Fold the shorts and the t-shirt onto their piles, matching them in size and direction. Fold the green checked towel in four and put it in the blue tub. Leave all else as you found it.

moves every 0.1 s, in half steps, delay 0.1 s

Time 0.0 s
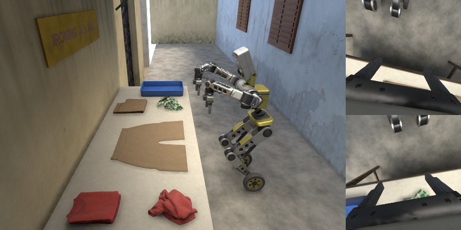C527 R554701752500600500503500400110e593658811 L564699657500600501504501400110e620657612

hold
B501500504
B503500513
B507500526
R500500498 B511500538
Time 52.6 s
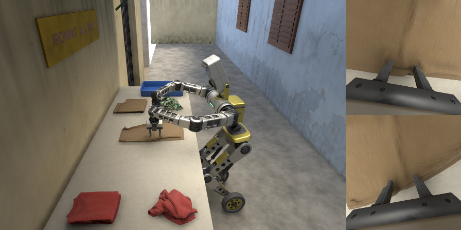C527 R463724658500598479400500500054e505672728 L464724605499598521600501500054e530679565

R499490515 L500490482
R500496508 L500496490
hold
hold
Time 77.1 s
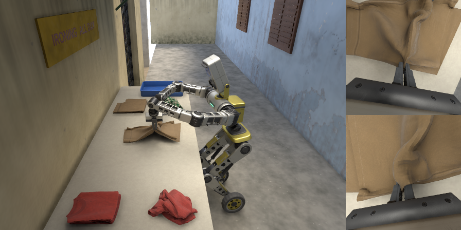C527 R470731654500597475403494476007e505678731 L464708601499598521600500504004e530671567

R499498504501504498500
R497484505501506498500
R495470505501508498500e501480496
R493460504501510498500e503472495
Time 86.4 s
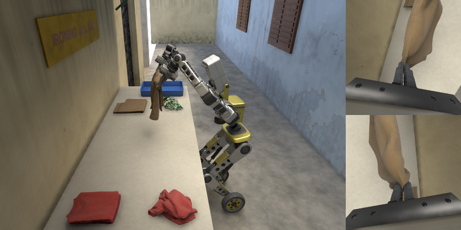C527 R465630665448579468419443489006e525635727 L473629606441580514581558510004e547636572

B500500477
R499500506 L500500498 B500500471
B500500466
B500500461
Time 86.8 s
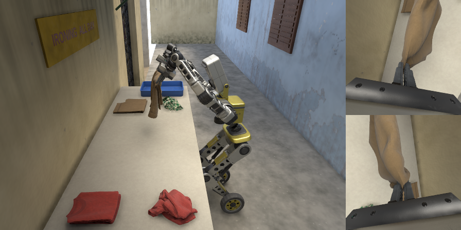C527 R466630676446579472418443496006e531635733 L469629616443580519582558504004e540636577

B500500455
B500500450
B500500445
B500500441
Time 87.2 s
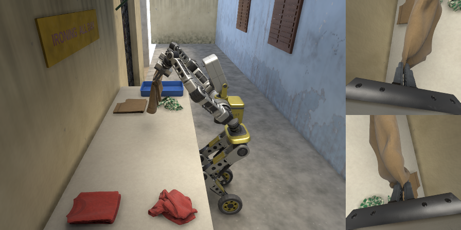C527 R470630694442579480418443507006e543635742 L465629635446580526581558492004e529636586

R501500506 L500500498 B500500437
B500500433
B500500429
R501500504 B500500426
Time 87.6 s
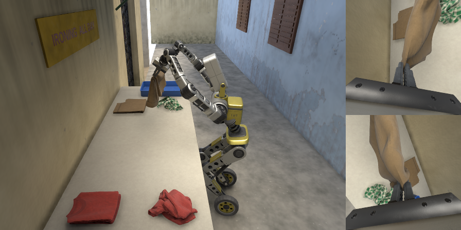C527 R479630716440579491421443521006e557635750 L463629659451580535579558479004e519636598

B500500424
B500500422
B500500420
B500500418
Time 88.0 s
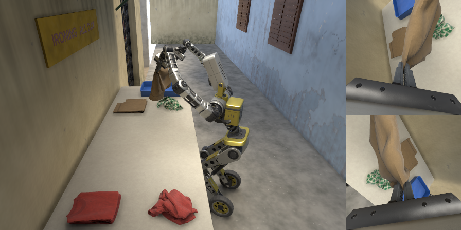C527 R498630746440579507429443541005e586635758 L468629694462580547570558459004e504636624

B500500417
B500500416
B500500416
B500500417
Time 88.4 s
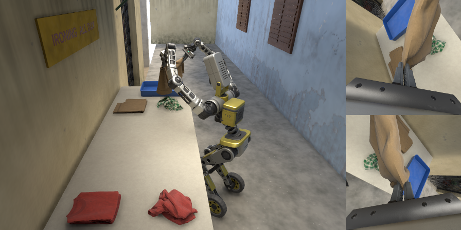C527 R520630766443579520441443556005e605635758 L479629723474580554559558444004e500636642

B500500418
B500500418
L500500498498500500500 B500500420
B500500422
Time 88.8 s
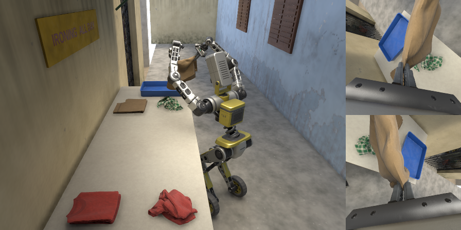C527 R554630783451579536459443571005e636635751 L503629754490580559541558429004e500636674

B500500424
B500500427
R502500500500502500490 B500500431
B500500434
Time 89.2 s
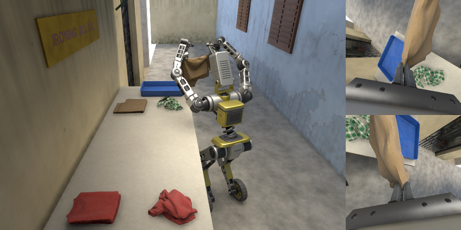C527 R581630790459579545474443578005e652635743 L524629771502580560526557422004e504636691

B500500438
L498500499 B500500442
R500500500 B500500447
L496500499 B500500451
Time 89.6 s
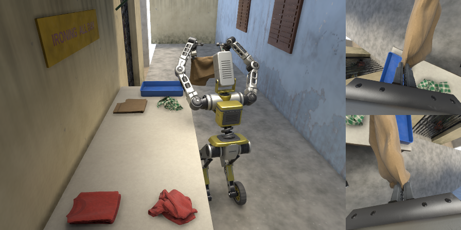C527 R607630790469579552490443581004e668635731 L548629783514580558510557419004e513636709

B500500456
B500500462
B500500467
R500500500 B500500473
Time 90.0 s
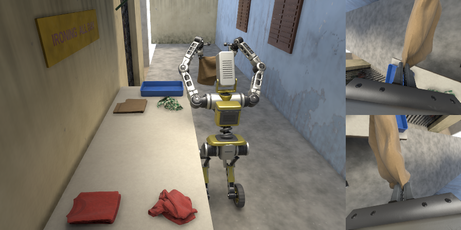C527 R627630788477579556503443582004e678635719 L567629789522580555498557418004e522636722

B500500479
L496500499 B500500485
R500500500500500500500 B500500490
L496500499
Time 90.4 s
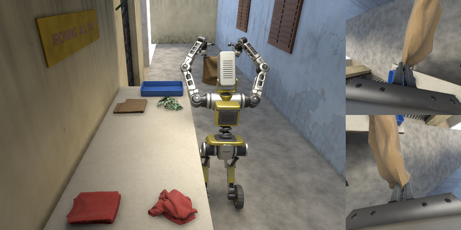C527 R634630786480579558507443582004e681635715 L574629791526580554493557418004e525636725

B506500499
B517500500
B529500500
B540500500
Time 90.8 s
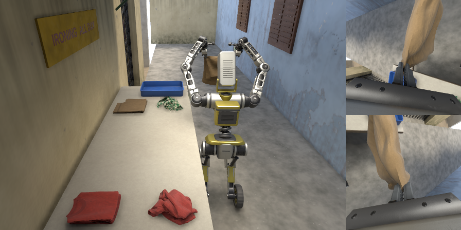C527 R635630790480579558507442581004e682635721 L575628795526580554492558419004e525636732

B549500499
B556500498
B561500499
B563500499
